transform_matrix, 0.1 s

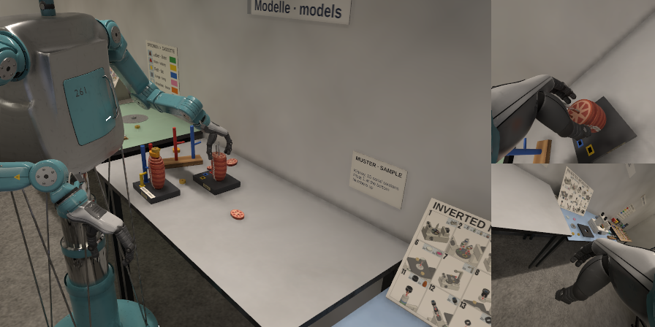R 367 -370 176, 1 0 -100, 100 0 1, 65, tips 15 7 125, 21 87 126, 4 87 125. L 394 346 137, 2 0 -100, -60 -80 -1, 64, tips 15 -7 125, 21 -86 126, 4 -86 125. Base. Camera 851 -1048 750, -22 89 -41, 97 25 0
right matrix: -0.002 1.000 0.013 0.367 1.000 0.002 0.002 -0.370 0.002 0.013 -1.000 0.176; gripper: 0.065; thumb: 0.015 0.007 0.125; index: 0.021 0.087 0.126; middle: 0.004 0.087 0.125
left matrix: 0.803 -0.596 0.017 0.394 -0.596 -0.803 -0.002 0.346 0.015 -0.008 -1.000 0.137; gripper: 0.064; thumb: 0.015 -0.007 0.125; index: 0.021 -0.086 0.126; middle: 0.004 -0.086 0.125
base: 0.000 0.000 0.000

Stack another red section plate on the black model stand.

left matrix: 0.803 -0.596 0.017 0.394 -0.596 -0.803 -0.002 0.347 0.015 -0.008 -1.000 0.149
